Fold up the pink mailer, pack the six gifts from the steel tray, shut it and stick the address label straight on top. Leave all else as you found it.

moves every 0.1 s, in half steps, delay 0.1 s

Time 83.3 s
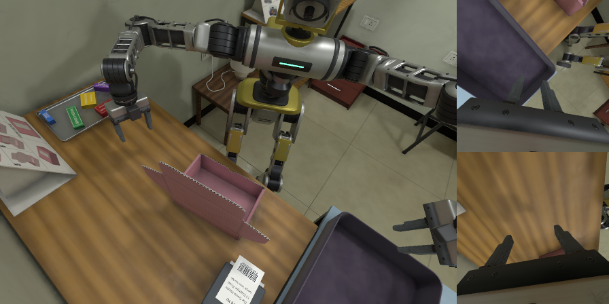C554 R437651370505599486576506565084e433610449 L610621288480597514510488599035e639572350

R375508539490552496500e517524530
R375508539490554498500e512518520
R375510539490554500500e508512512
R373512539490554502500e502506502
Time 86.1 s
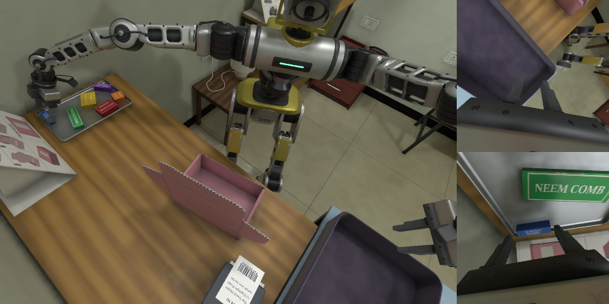C554 R343673399467591474576509436084e429601426 L610621288480597514510488599035e639572350

R502508502
hold
hold
hold
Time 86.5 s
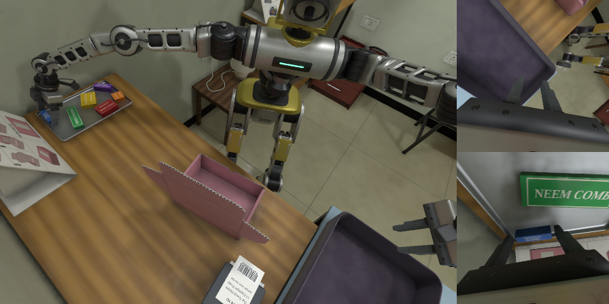C554 R344676400467591474576509436084e429603425 L610621288480597514510488599035e639572350

hold
R500500500500500500480
hold
hold
hold
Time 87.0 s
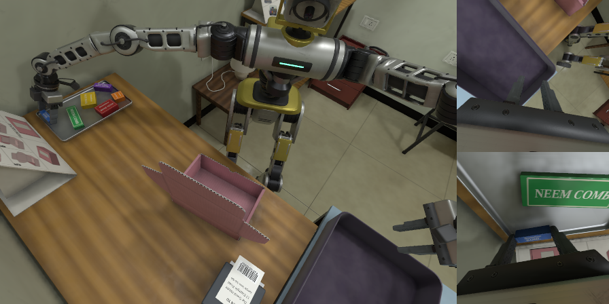C554 R344676400467591474576509436069e429603425 L610621288480597514510488599035e639572350

hold
R500502500502500500493
R500502500502500500504
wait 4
R500484500
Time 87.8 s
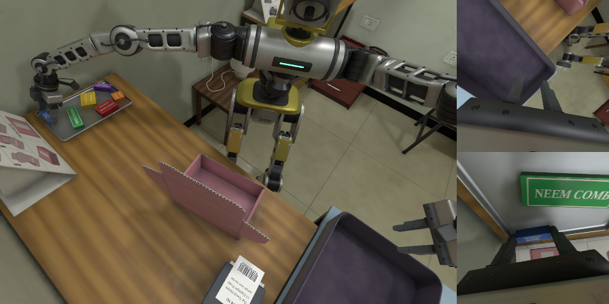C554 R344676400467591475576509436069e429603425 L610621288480597514510488599035e639572350

R502466500500500498500
R504456500
R504456500
R502456500
